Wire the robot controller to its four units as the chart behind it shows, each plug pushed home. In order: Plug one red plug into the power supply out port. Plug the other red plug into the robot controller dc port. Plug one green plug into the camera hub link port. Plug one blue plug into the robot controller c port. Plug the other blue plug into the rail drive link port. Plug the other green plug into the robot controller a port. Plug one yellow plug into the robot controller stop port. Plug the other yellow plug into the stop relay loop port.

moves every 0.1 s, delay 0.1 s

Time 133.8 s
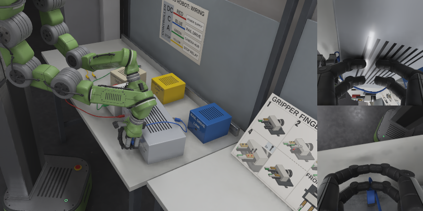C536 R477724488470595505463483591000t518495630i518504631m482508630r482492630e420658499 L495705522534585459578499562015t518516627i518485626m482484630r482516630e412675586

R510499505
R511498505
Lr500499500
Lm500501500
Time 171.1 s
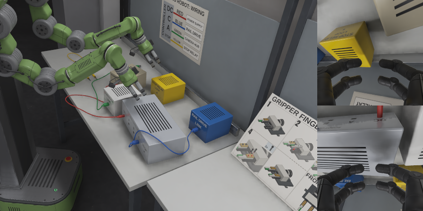C536 R490695542551586507467513593019t518482631i518518631m482518631r482482631e389676530 L507695620553585499475517595030t518523631i518477631m482477631r482523631e401670623

Rt500495500i500505500m500505500r500495500 L495499513501500501500
Rr500495500 L492499524502499503500
L490500534502499504500
L488504545502499506500
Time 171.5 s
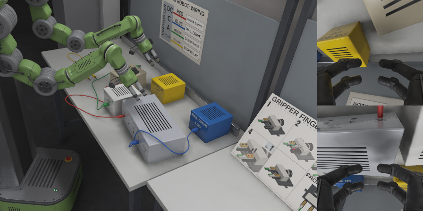C536 R490695542551586507467513593027t518478631i518521631m482522631r482479631e389676530 L505695626551586500474515595030t518523631i518477631m482477631r482523631e401670625

L486508553503499509500
L485512555502500511500
L485516554501500512500
L485521552501499514500
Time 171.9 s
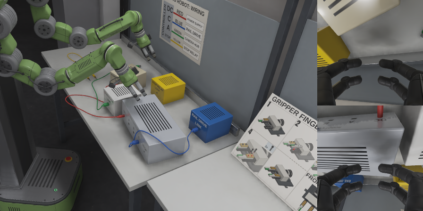C536 R490695542551586507467513593029t518477631i518523631m482523631r482477631e389676530 L499699648540591503472509595030t518523631i518477631m482477631r482523631e402668633

L485525549500499515500
L487528545499500515500
L488529541499500515500
L490526534499499514500
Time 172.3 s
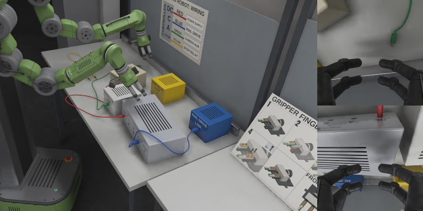C536 R490695542551585507467513593029t518477631i518523631m482523631r482477631e389676530 L493711670519598502470504595030t518523631i518477631m482477631r482523631e409663643

L492521527499499511500
L494513517500500507500
L496507509500500504500
L497502504501500502500
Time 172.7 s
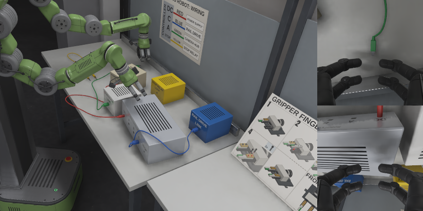C536 R490695542551586506467513593029t518477631i518523631m482523631r482477631e389676530 L489721683501600499469501595030t518523631i518477631m482477631r482523631e418656651

hold
L499499499
hold
L499500499t500495500i500503500m500503500r500497500
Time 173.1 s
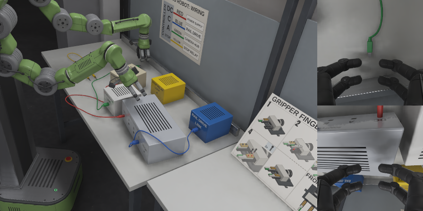C536 R490695542551586507467513593029t518477631i518523631m482523631r482477631e389676530 L488722684500600500469500595030t518523631i518477631m482477631r482523631e418656652

L499503499t500494500i500505500m500505500r500495500
L499509498i500505500m500505500r500495500
L499516498t500500499i500502499m500502499r500498499
L500521498500499499500t500496497i500507496m500507496r500492496
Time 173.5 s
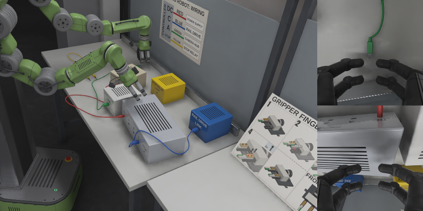C536 R490695542551586507467513593029t518477631i518523631m482523631r482477631e389676530 L488725684500600500469500595020t518517631i518481631m482481631r482519631e418657651

L500521498t500502500i500501500m500501500r500499500
L499518498t500498499i500506498m500506498r500494498
L499511499t500501501i500498502m500498502r500502502
L498506499
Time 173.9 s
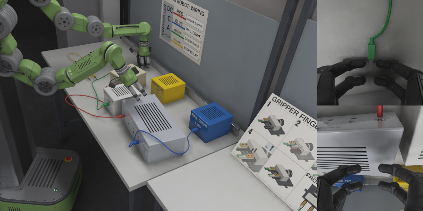C536 R490695542551586506467513593029t518477631i518523631m482523631r482477631e389676530 L489734683500600500468500595015t518517630i518486629m482486629r482514629e419658652

L498502499
Lm500499501
L499499499
Lt500495500i500505500m500505500r500495500
hold
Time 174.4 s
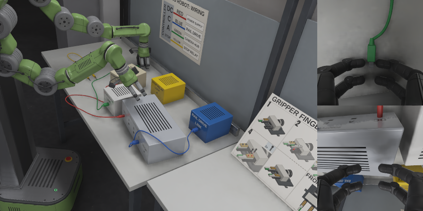C536 R490695542551586507467513593029t518477631i518523631m482523631r482477631e389676530 L489735683500600500468500595018t518517630i518483630m482483630r482517630e419659652

Lm500505500
Lt500497500i500505500m500505500r500495500
Lt500497500i500504500m500505500r500495500
Li500504500m500505500
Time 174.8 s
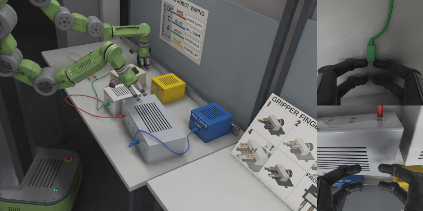C536 R490695542551586507467513593029t518477631i518523631m482523631r482477631e389676530 L489735683500600500468500595007t518512630i518488630m482489630r482511630e419659652

Lt500502500i500499500m500505500r500495500
Lt500500499i500501500m500501500r500499500
Lt500494496i500510494m500508494r500491494
Lt500487492i500518488m500516487r500484487
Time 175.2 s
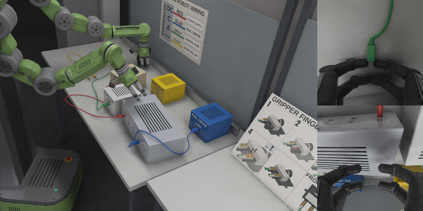C536 R490695542551586507467513593029t518477631i518523631m482523631r482477631e389676530 L489735683500600500468500595007t518512630i518489630m482493631r482507631e419659652

Lt500484490i500523483m500521483r500479483
Li500522484
Lm500521484r500479484
hold
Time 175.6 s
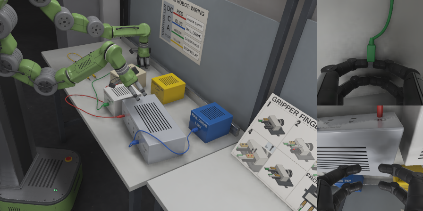C536 R490695542551586506467513593029t518477631i518523631m482523631r482477631e389676530 L489735683500600500468500595001t518509629i518491629m482494629r482506629e419659652

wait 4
L498498499
hold
hold
hold
